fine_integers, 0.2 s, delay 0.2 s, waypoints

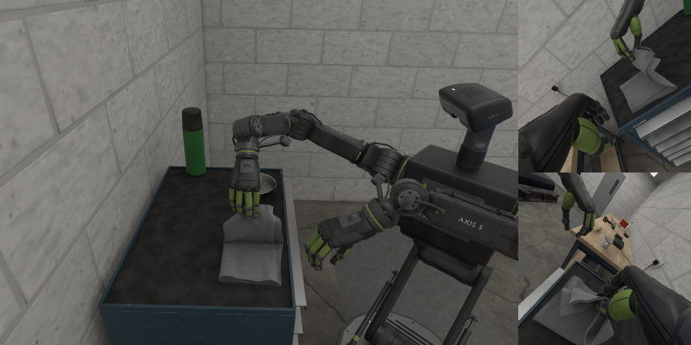R 542 -333 146, 11 13 -99, 69 70 17, 0, tips 17 37 124, 22 53 126, 7 51 126, -13 47 122, -28 49 109. L 537 -105 142, 12 -12 -99, -70 69 -17, 26, tips 15 -26 124, 21 -67 125, 4 -68 126, -13 -68 122, -28 -70 109. Camera 1040 188 673, -61 -62 -49, -72 70 2
54216,-33300,14608,11617,28503,2470,0,1710,3750,12446,2202,5269,12622,651,5112,12620,-1268,4682,12158,-2788,4922,10921,53703,-10454,14183,-11884,28228,-2430,2604,1528,-2646,12428,2083,-6728,12543,404,-6773,12564,-1291,-6822,12160,-2795,-6990,10875

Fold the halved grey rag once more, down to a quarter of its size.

57785,-29663,9915,11500,28427,2607,0,1953,7272,10626,1940,3203,11593,473,4066,11953,-1255,4670,12111,-2766,4974,10917,53683,-10476,14198,-11878,28230,-2433,2750,1519,-2593,12482,2073,-6820,12550,376,-6865,12535,-1283,-6759,12171,-2787,-6996,10872
